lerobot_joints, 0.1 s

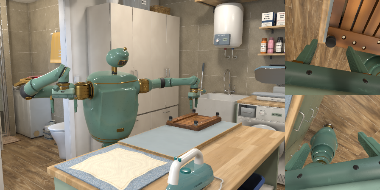R joints 99 102 -58 133 -126 146 -173, 267 -420 212, 0 0 -100, -50 -87 0, 110. L joints 102 119 -87 97 128 -117 31, 206 664 99, 0 0 -100, 24 -97 0, 66. Torso joints 288. Base. Camera 1649 -880 497, -81 58 -14, 58 81 0
{"right_j1.pos": 98.8, "right_j2.pos": 102.0, "right_j3.pos": -58.4, "right_j4.pos": 133.4, "right_j5.pos": -126.3, "right_j6.pos": 146.2, "right_j7.pos": -172.9, "right_grip.pos": 100, "left_j1.pos": 102.1, "left_j2.pos": 119.3, "left_j3.pos": -87.3, "left_j4.pos": 97.1, "left_j5.pos": 128.5, "left_j6.pos": -116.8, "left_j7.pos": 30.8, "left_grip.pos": 60, "t1.pos": 288.2, "forward.pos": 0.0, "left.pos": 0.0, "turn_left.pos": 0.0}

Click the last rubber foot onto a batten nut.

{"right_j1.pos": 98.8, "right_j2.pos": 102.0, "right_j3.pos": -58.5, "right_j4.pos": 133.3, "right_j5.pos": -126.3, "right_j6.pos": 146.2, "right_j7.pos": -172.9, "right_grip.pos": 100, "left_j1.pos": 96.4, "left_j2.pos": 122.3, "left_j3.pos": -77.7, "left_j4.pos": 103.6, "left_j5.pos": 136.6, "left_j6.pos": -123.0, "left_j7.pos": 38.4, "left_grip.pos": 69, "t1.pos": 288.3, "forward.pos": 0.0, "left.pos": 0.1, "turn_left.pos": 0.0}
